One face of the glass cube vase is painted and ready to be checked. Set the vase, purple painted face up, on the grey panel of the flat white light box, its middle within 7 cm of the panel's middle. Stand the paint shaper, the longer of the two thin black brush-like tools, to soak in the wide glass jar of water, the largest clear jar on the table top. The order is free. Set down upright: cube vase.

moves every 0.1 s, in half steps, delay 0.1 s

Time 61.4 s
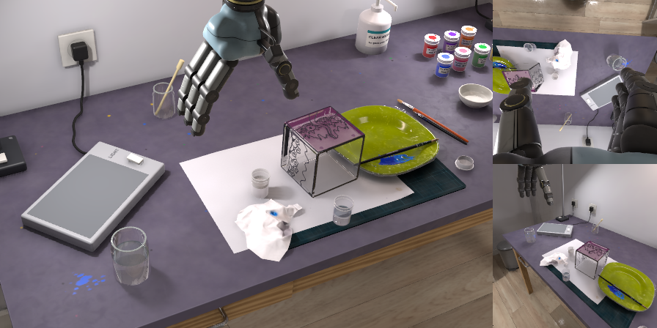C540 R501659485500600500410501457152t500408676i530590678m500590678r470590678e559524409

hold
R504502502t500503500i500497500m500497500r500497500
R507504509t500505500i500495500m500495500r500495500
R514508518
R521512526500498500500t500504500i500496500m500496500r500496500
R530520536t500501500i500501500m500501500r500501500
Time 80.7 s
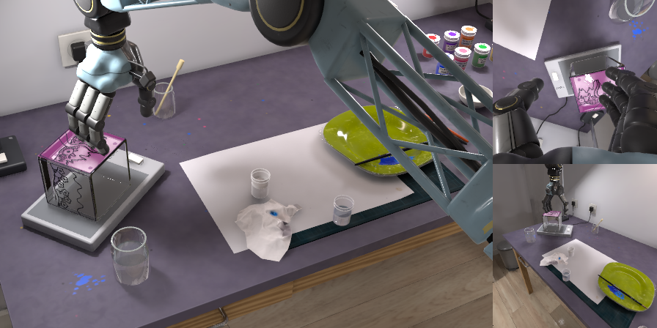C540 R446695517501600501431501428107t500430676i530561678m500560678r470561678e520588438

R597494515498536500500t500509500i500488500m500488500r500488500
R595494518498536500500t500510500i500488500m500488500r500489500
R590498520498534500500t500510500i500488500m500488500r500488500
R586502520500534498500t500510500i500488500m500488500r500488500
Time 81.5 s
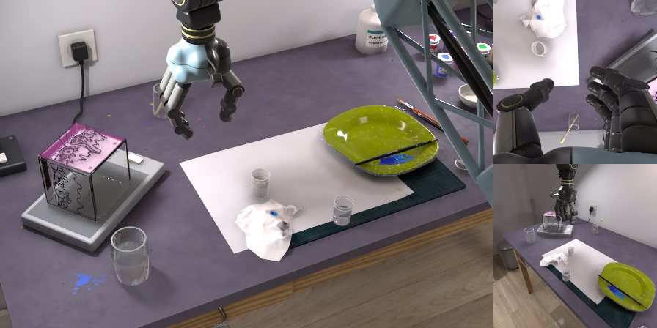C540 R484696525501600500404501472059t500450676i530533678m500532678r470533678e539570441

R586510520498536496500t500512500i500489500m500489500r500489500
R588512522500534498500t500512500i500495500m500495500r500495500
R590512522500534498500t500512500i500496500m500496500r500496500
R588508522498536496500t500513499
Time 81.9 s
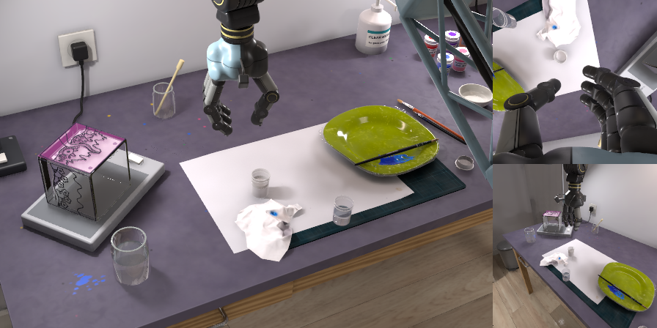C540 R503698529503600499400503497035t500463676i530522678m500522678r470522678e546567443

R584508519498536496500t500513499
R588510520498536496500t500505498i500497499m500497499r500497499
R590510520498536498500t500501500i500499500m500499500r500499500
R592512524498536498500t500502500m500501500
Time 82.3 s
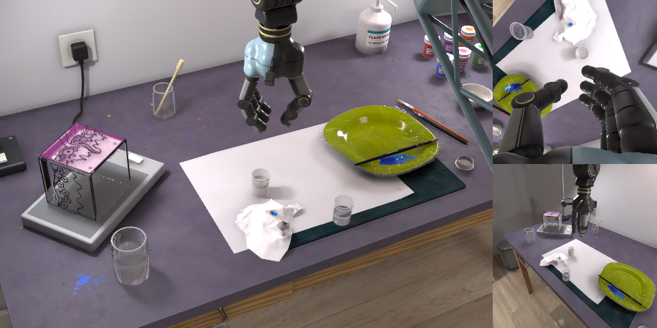C540 R521700533505600497403505523022t500475675i530520678m500519678r470520678e552567445

R588512524500536498500t500502500i500499500m500499500r500499500
R586512524500536496500t500509498i500496499m500496499r500496499
R584512521500536496500t500501500i500501500m500501500r500501500
R586514522498536498500t500502500i500500499m500500499r500500499
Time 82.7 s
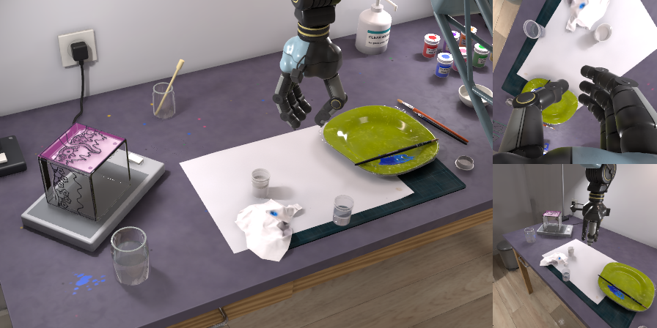C540 R539702538505600495412507547016t500478675i530518678m500518678r470518678e559568448

R590516524498536498500t500499501i500503500m500503500r500502500
R592516524498536498500
R590516524500536496500i500501501m500501501r500501501
R590518520500536496500
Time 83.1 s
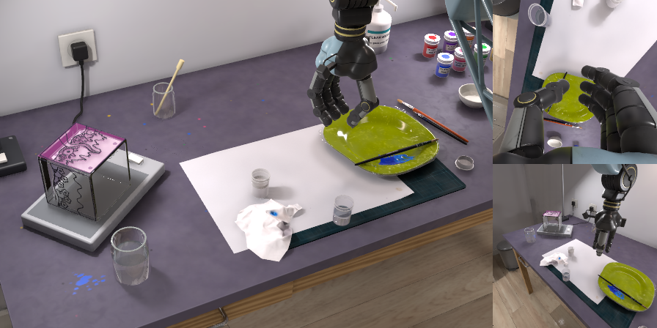C540 R558706543505600492428509569019t500478675i530520677m500520677r470519677e566572451

R588516520500534498500
R586514520500534498500
R578520519498532498500
R565528515498528498500
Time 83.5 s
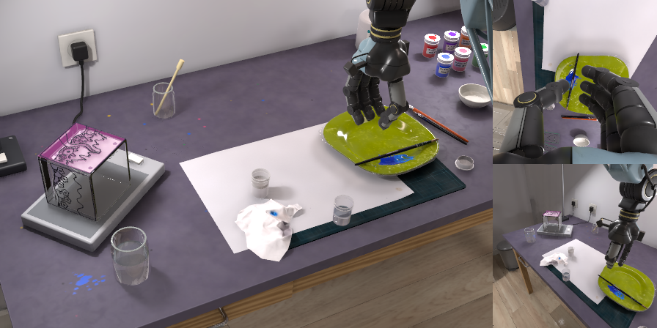C540 R576709547505599491447510584019t500478676i530520678m500520678r470520678e573577455

R543542509500518498500
R524552505502510498500
R506552501
R500546502
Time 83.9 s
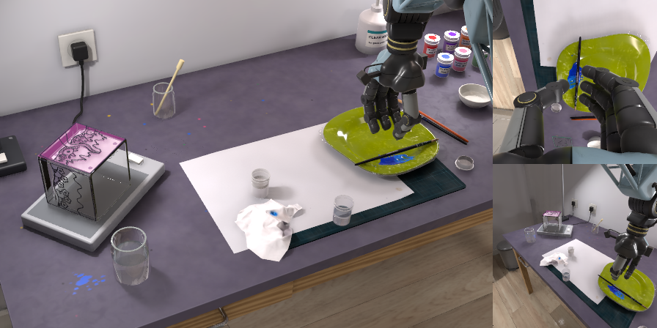C540 R584718548505599490458511590019t500478676i530520678m500520678r470520678e577585458

R498532502
R498522498
R498510498
R500504498500500500500
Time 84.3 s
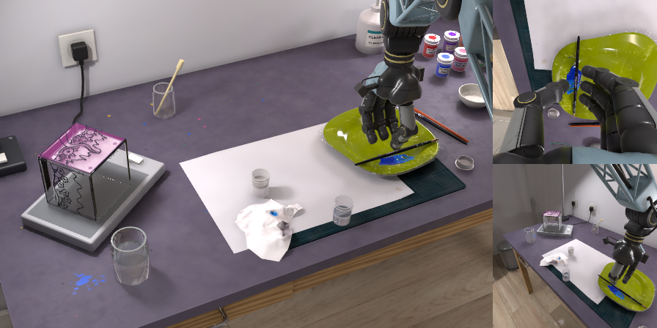C540 R584724549505599490458511590019t500478676i530520678m500520678r470520678e577590460

hold
hold
R500504500
R502510500498500500500
R502516500
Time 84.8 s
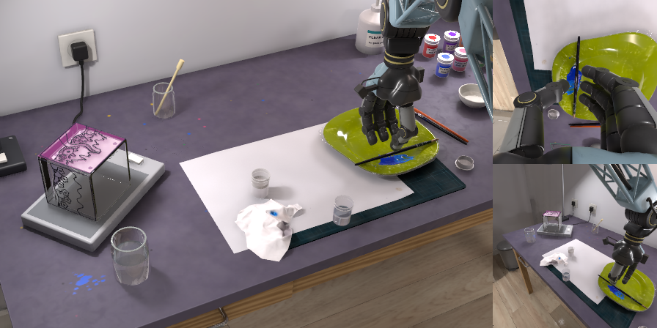C540 R584725549505599490458511590019t500478676i530520678m500520678r470520678e577590460

R502522500496500498500
R500524502494500497500
R500530502494500497500
R502528502494500497500
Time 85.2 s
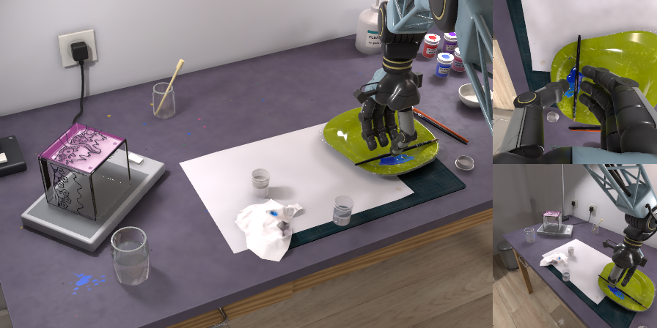C540 R584729549506599487458514590019t500478676i530520678m500520678r470520678e577596461

R500522502
R498516500498500498500
R500510500
R500506500
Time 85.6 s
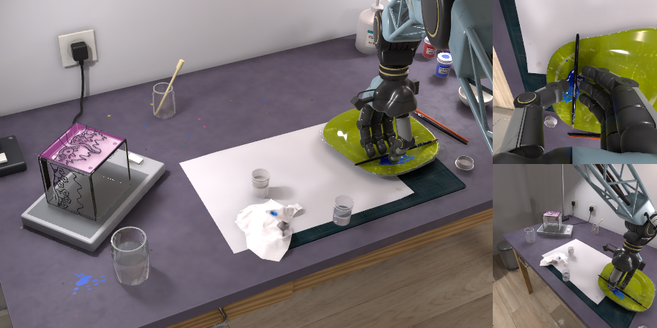C540 R584734549507598484458517589019t500478676i530520678m500520678r470520678e576602462

hold
hold
hold
R500498500t500503500i500496500m500496500r500496500
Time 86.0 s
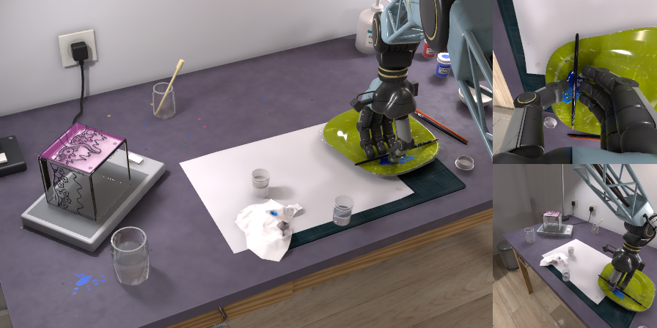C540 R584735549508598484458518589019t500478676i530520678m500520678r470520678e576603463

R500496500t500504500i500495500m500495500r500495500
R500496500t500504500i500495500m500495500r500495500
Rt500504500i500495500m500495500r500495500
Rt500504500i500495500m500495500r500495500
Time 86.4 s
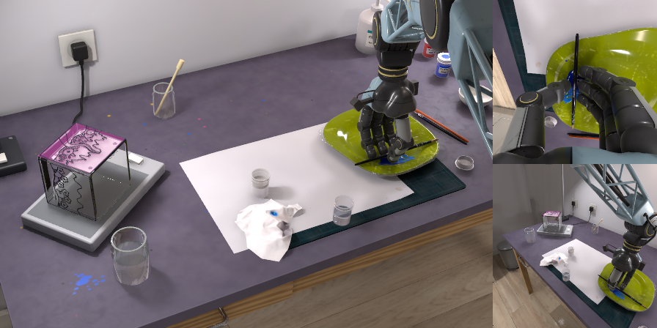C540 R584734549508598484458517589011t500481676i530515678m500515678r470515678e576602462

Rt500504500i500495500m500495500r500495500
Rt500504501i500494500m500495500r500494500
Rt500499500i500498500m500498500r500498500
Rt500503499i500499499m500499499r500498499
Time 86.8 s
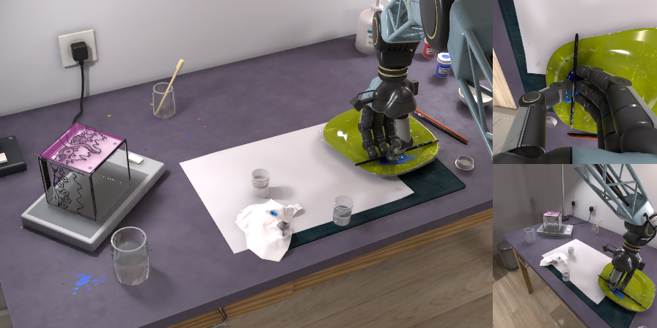C540 R584734549508598484458517589004t500484676i530510679m500511679r470511679e576602462

Rt500506497i500498498m500498498r500498498
R500500500t500508496r500497498
hold
R500498500t500507497i500496499m500496499r500496499
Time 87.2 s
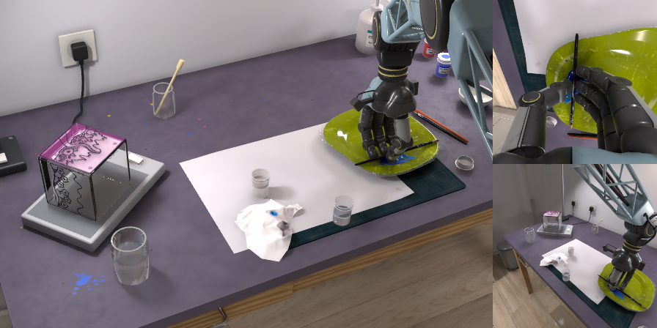C540 R584734549508598484458518589003t500485675i530511678m500511678r470511678e576603462

R500494500t500506498
R500492498
R500486498
R500480498t500501500i500499500m500499500
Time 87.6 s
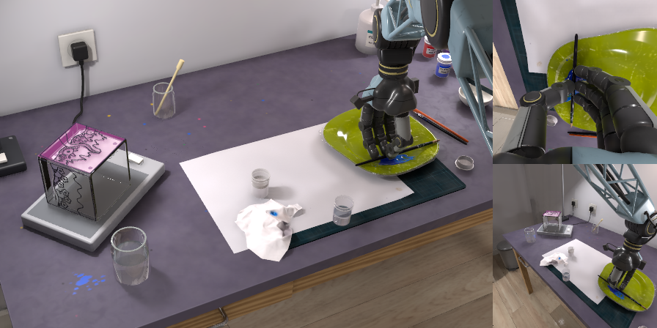C540 R584733549508598484458517589000t500488674i530508677m500508677r470508678e576601462

R500472500t500501500
R500472500t500502500m500498500
R500476500498500500500t500503499i500499499m500497499r500499499
R500484500t500504499m500496499r500498500
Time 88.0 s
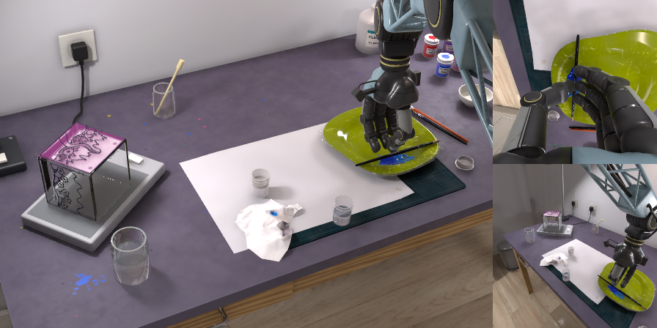C540 R584727549508598484458517589000t500489674i530507677m500509678r470507677e576597461

R500488500i500498500r500498500
R500490500i500499500r500499500
Ri500499500
Rt500499500i500501500m500498499r500501500
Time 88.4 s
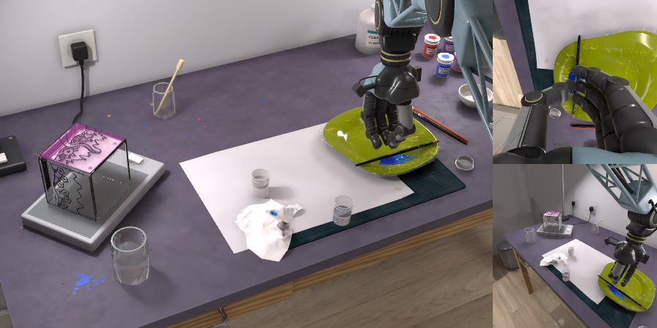C540 R584725549508598484458518589000t500490674i530506677m500509678r470505677e576596461

Ri500501501
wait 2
Rt500500501i500502501m500499500r500502501
Rt500490504i500517506m500512504r500519507
Rt500462510i500562507m500528507r500550509
Rt500434505i500588496m500559505r500592494
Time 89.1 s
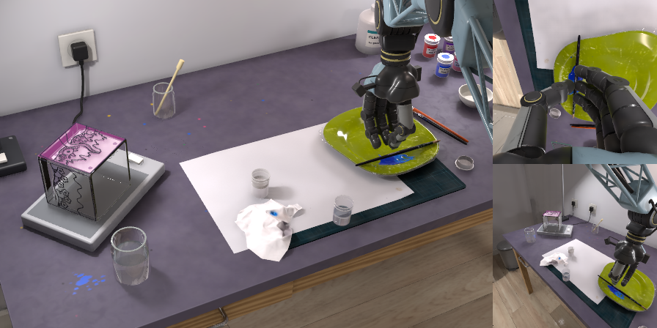C540 R584725549508598484458518589001t500487676i530510679m500510679r470510679e576596461

Rt500435500i500598473m500560500r500591481
Rt500451494i500566471
Rt500473493m500532493r500529484
Rt500485494r500514490
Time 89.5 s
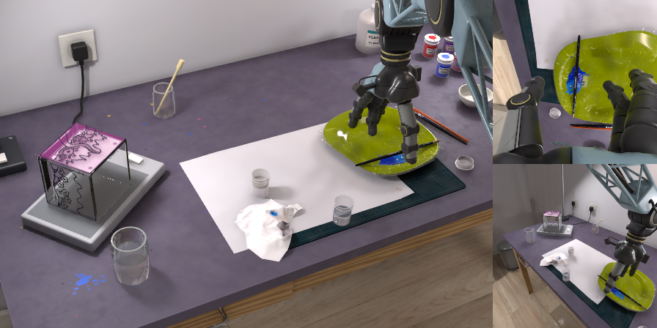C540 R584725549508598484458518589127t500422682i530612667m500572684r470607671e576596461

Rt500491496i500504496m500512496r500511491
Rt500497498i500502498m500502498r500509492
Rt500503499m500496499
R502502500502500500500t500508499m500492499
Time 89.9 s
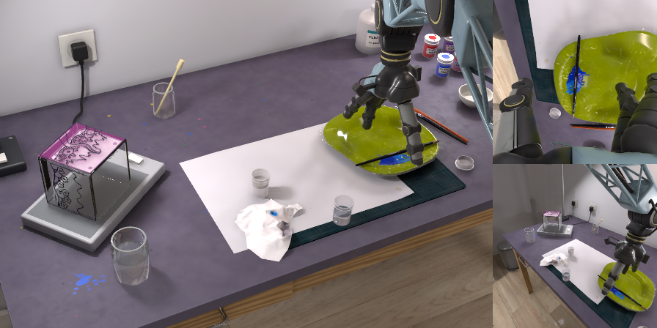C540 R584725549508598484458518589152t500408676i530624657m500590679r470622659e576596461

R502506500t500510499m500490499r500501499
R502508500504500502500t500510499m500490499
R502508498504502502500t500509500m500490500
R502506498504502502500t500508500m500489500
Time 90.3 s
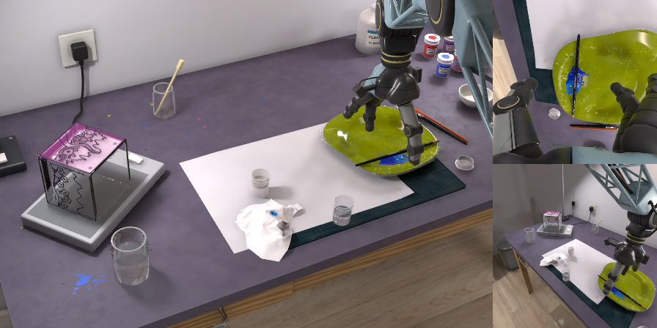C540 R584726549507599485458517589136t500419676i530624657m500578678r470625657e577596461

R502506500504500502500t500507500m500489500
R502508500504500502500t500506500m500488500
R502508500504500500500t500507499m500489500
R500506498504500500500t500507500m500488501
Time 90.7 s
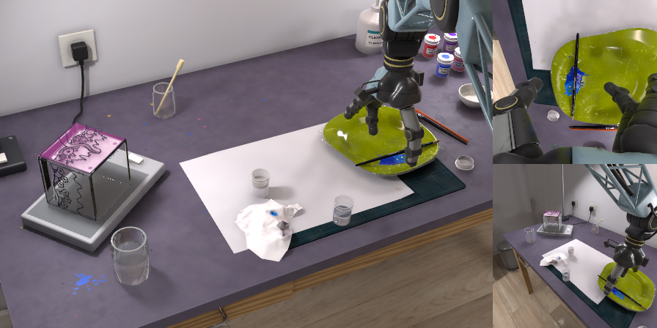C540 R585728549505599488459514590114t500428676i530624657m500565678r470625657e578595461

R500504498504500500500t500508500m500488501
Rt500508500m500488500
Rt500509500m500489495
Rt500509500m500489490
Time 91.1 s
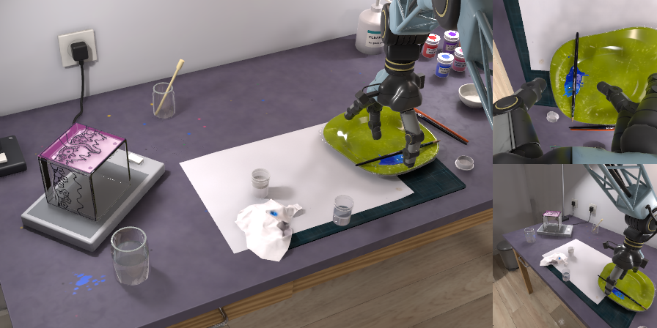C540 R585729549505599490459511590093t500435676i530624657m500551679r470625657e578593461

R500500500t500510500m500489485
Rt500510500m500490486
Rt500509499m500490491
Rt500510494m500490496
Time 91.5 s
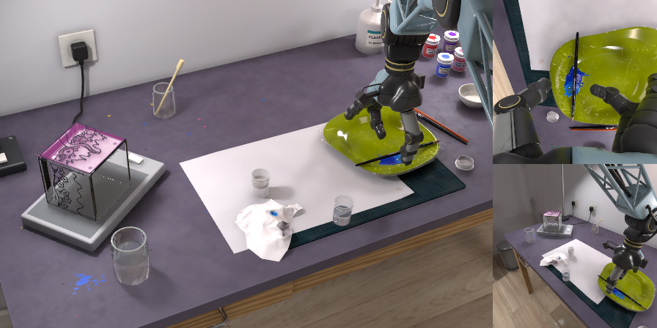C540 R585729549505599490459511590067t500445676i530624657m500536664r470625657e578593461

Rt500511489m500490499
Rt500511485m500493500
Rt500510486m500495500
Rt500510491m500495500
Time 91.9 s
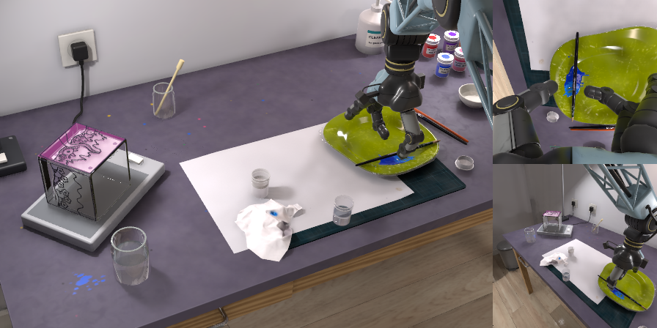C540 R585729549505599490459511590042t500459667i530624657m500525660r470625657e578593461

Rt500508496
Rt500507500
Rt500505501m500499500
Rt500506501
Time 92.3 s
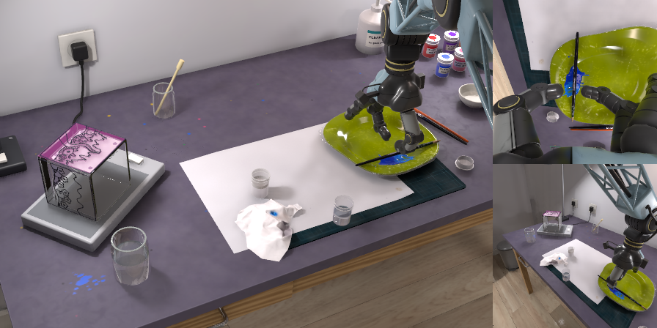C540 R585729549505599490459511590028t500469657i530624657m500520660r470625657e578593461

Rt500505500
Rt500505500
Rt500501499i500500501m500498499r500499501
Rt500502499i500497503m500495498r500495504
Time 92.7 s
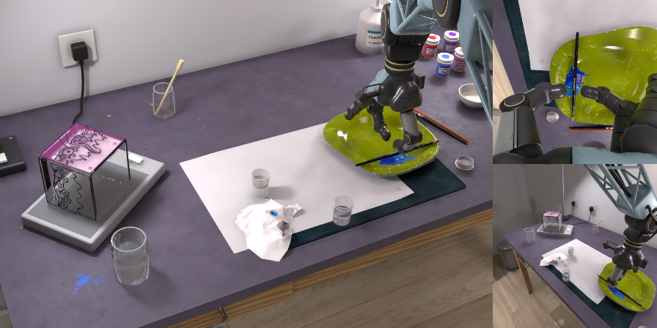C540 R585729549505599490459511590022t500475658i530624657m500520660r470625657e578593461

Rt500502500i500500501m500501500r500501500
Rt500502499i500499501m500499499r500500501
Rt500501500i500501499m500503501r500503498
Rt500501500
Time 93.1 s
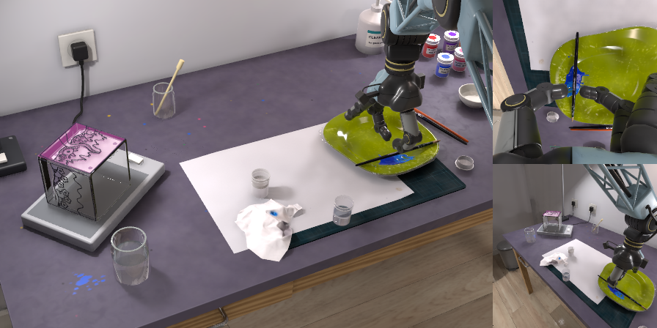C540 R585729549505599490459511590019t500477658i530624657m500519659r470624657e578593461

Ri500503497
hold
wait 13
R500502500502500502500
R502504500504500502500
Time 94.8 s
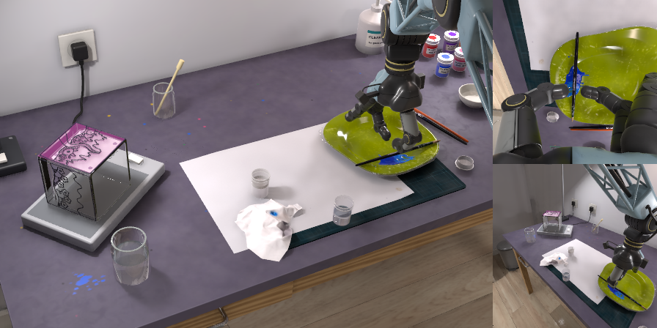C540 R585729549505599490459511590019t500478658i530622660m500520660r470625657e578593461

R506508501506500503500
R508510499508500503500
R508514499510500505500
R508516499511500505500
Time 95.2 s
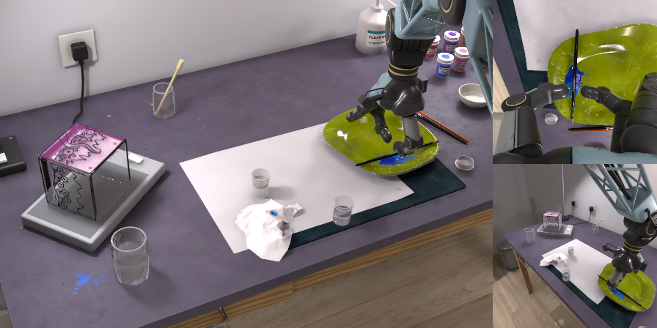C540 R586731549503600494459506591019t500478658i530622660m500520660r470625657e579592460

R506520499508500505500
R502522500506500503500
R502522502
R502518502
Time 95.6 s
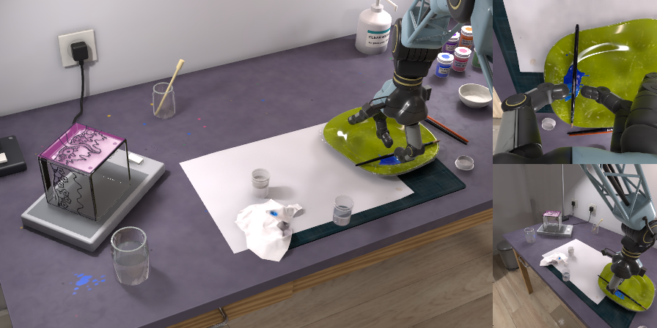C540 R587735549500600500458500591019t500478658i530622660m500520660r470625657e582591460

R500512500
R498508500
hold
R500500500
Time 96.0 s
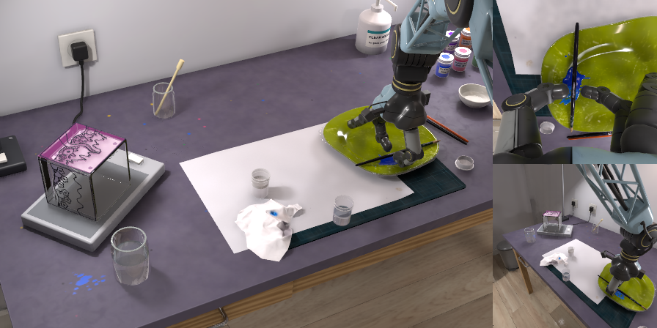C540 R587737549500600500458500591019t500478658i530622660m500520660r470625657e582593461

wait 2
R500500498t500504500i500503497m500497500
R502500496t500505500m500495500
R502500496
Rt500504500i500503497m500495500
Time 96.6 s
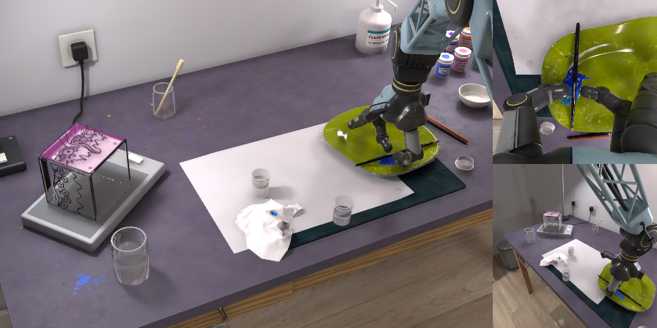C540 R587738549500600500458500591015t500480658i530622660m500518660r470625657e582593461

Rt500503500m500495500
Rt500503500m500495500
Rt500504500m500495500
Rt500504500m500495500
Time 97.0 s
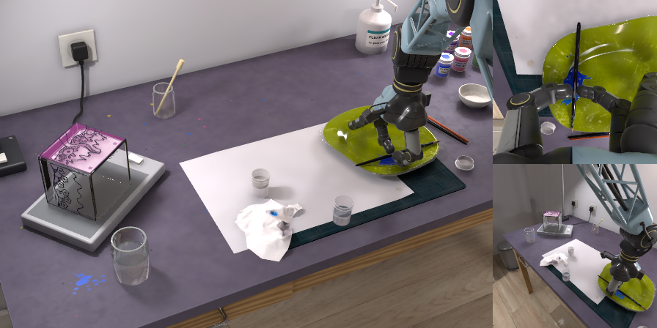C540 R588738549500600500458500591005t500484658i530621661m500512660r470625657e582593461

Rt500499500m500499500
Rt500501499i500503498m500497498r500498501
Rt500502498i500498501m500496497r500494505
Ri500495504r500492507
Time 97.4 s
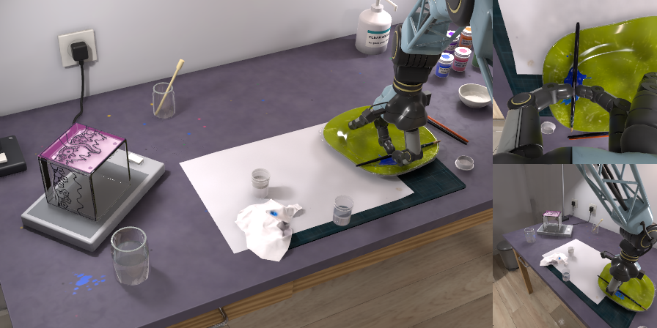C540 R588737549500600500458500591003t500485658i530621660m500511660r470624657e582593461

Rt500503498i500492506m500495498r500492506
Ri500492506r500492506
Ri500492506r500492506
R500496500i500492505m500497499r500492505
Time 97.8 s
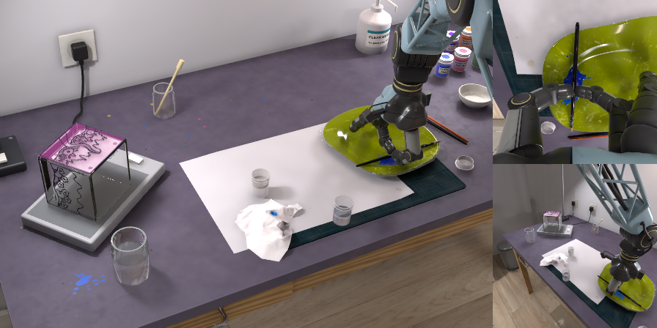C540 R588737549500600500458500591000t500486657i530614665m500509659r470614665e582593461

R500492500i500493505r500492505
R500486500i500495503r500495503
R500484500t500503499i500496502m500496498r500495503
R500482500
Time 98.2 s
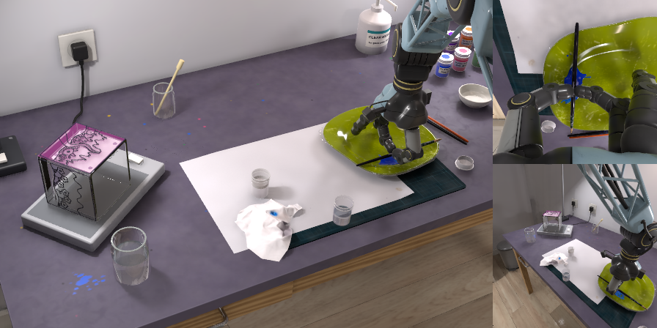C540 R588736549500600500458500591000t500486657i530606671m500509659r470606671e582592460

R500482500
R502482500i500497502r500497501
R502482498
hold
